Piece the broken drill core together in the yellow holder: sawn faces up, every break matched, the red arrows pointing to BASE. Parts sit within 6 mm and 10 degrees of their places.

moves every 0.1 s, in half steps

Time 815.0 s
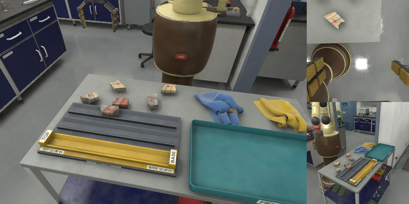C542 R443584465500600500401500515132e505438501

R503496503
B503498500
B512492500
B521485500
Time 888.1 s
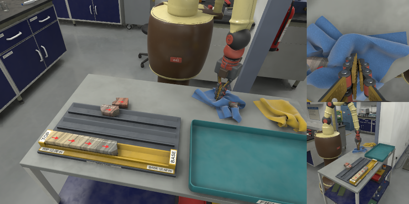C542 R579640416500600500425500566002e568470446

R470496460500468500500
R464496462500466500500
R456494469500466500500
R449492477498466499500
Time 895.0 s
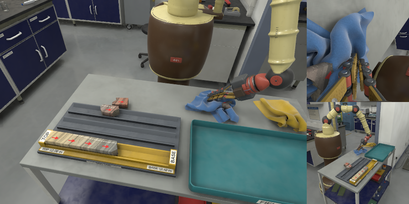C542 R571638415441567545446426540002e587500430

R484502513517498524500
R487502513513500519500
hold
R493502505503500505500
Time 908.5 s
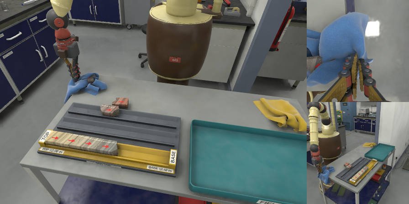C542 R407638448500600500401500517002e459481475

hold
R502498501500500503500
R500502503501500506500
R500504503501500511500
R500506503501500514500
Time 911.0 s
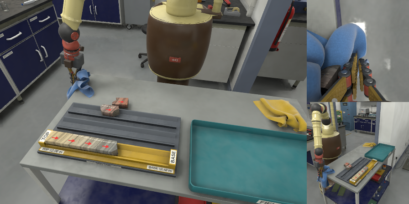C542 R404649448484599502403484517002e459489471

R505522507
R505524507
hold
R506518505
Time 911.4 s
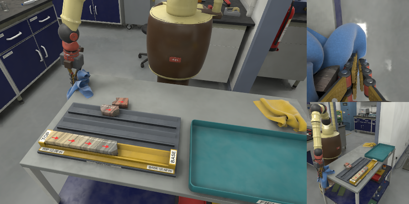C542 R404650448485599501403485517002e458490471

hold
hold
hold
hold
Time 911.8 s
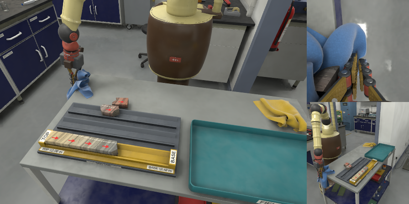C542 R404650448485599501403485517002e457490471

hold
hold
hold
hold
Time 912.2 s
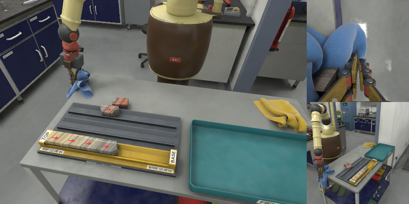C542 R404650448485599501403485517002e457490471

hold
hold
hold
hold
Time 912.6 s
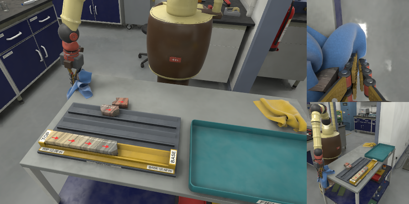C542 R404650448485599501403485517002e457490471

hold
hold
hold
hold
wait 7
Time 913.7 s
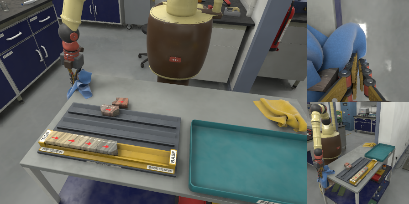C542 R404650448485599501403485517002e457490471

hold
hold
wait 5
R506520505
R505524504
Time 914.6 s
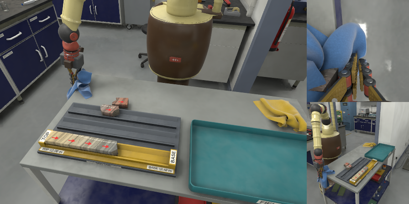C542 R404650448485599501403485517002e457490471

R505528504
R503532505
R503534505
R503536505
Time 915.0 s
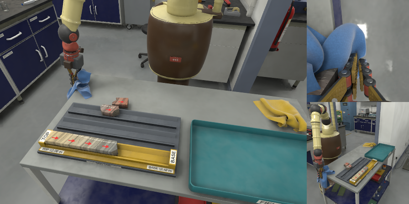C542 R403651448485599500403485518002e456491471

R505540504
R505542504
hold
hold
hold
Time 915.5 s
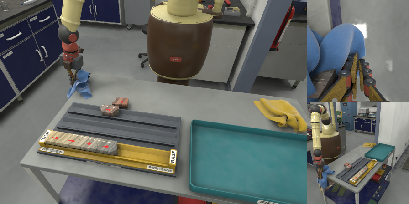C542 R402652448485599500403485518002e455492471

R510538500
hold
hold
hold
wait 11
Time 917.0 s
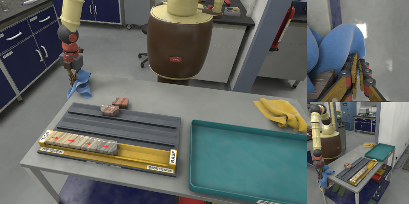C542 R402652448485599500403485518002e455492471

hold
hold
hold
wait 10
R510540500
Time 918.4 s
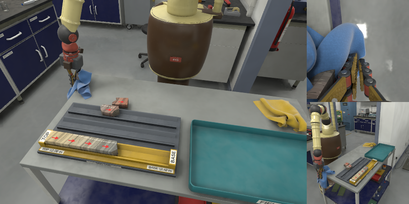C542 R402652448485599500403485518002e455492471

R509544502
R509548502
R513552500
R514556499
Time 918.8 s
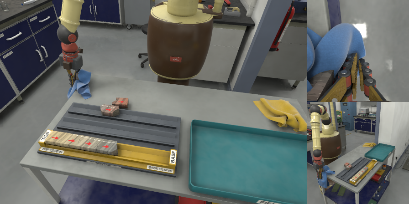C542 R402652449485599501403485519003e455492471

R514558499
R517560498
R518562497
R498500499500500500500
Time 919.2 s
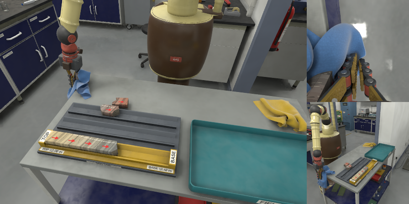C542 R401653449486599501403486519003e454493471

hold
hold
hold
hold
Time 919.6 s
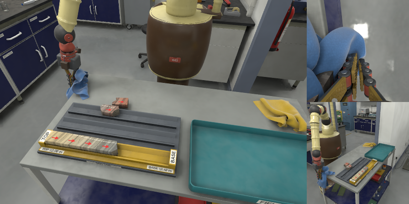C542 R400652448487599500403487519002e455492472

hold
hold
hold
hold
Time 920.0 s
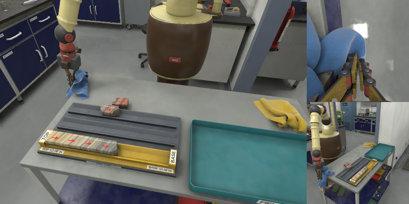C542 R400652448487599500403487519002e455492472

R509504505503498505500
R515500504
R517498504504498508500
R516496503504498508500
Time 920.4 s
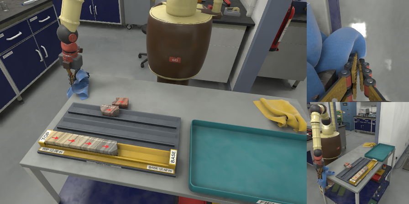C542 R402652448484599502403484518002e457491472

R514494501504498508500
R513490500504498508500
R514488501
R513484500502500507500
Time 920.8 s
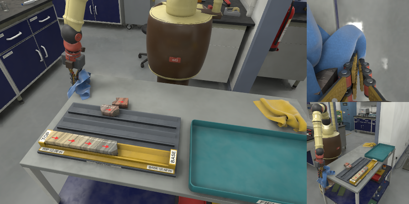C542 R404650448480598504403480517002e460489471

R513482500502500507500
R513480500501500506500
R512480502501500506500
R512482502
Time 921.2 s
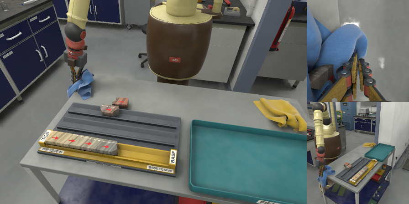C542 R406646448476597504405475517002e465487471

R510482500
R510482500500500497500
R510480500499500492500
R510478500497500487500
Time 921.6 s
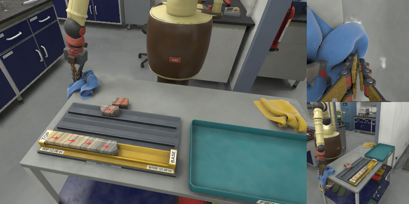C542 R407643448478597504404478517002e465483472

R511478499499500486500
R513482500497500485500
R517486498497500482500
R518490500495500481500
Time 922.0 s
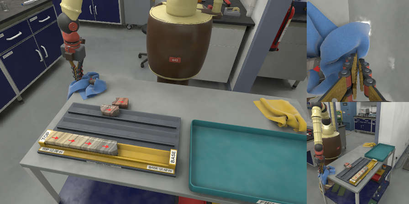C542 R410640447489599503402489517002e462480472

R514494499495500483500
R510496500497500487500
R507496501
hold
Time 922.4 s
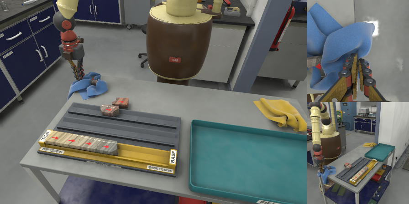C542 R412639447498600501402498517002e460480473

hold
hold
hold
hold
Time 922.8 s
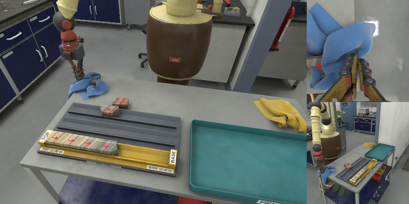C542 R412639447498600501402498517002e460480473

R517496498
R534496497
R545494496498500499500
R548494495
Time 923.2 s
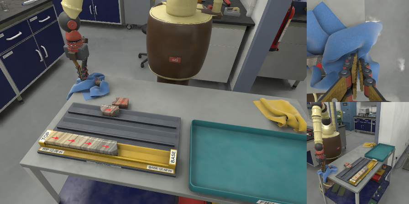C542 R418639446498600500402498517002e463478472

R548496495
R549498496
R548496495
R549494494500498497500
